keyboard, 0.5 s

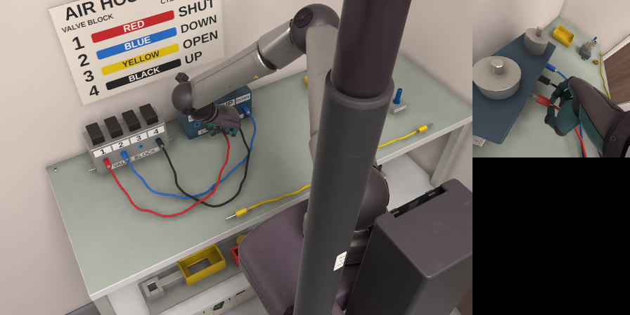R -69 926 939, -12 99 12, 89 5 46, 0, tips 17 36 106, 19 55 108, 7 45 63, -10 43 56, -22 42 51. Base. Camera 964, -2 74 67, 100 3 0

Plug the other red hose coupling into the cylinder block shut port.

> a10 r1 w18 thumb 2 15 -12 index 4 -13 -12 ring 1 0 1
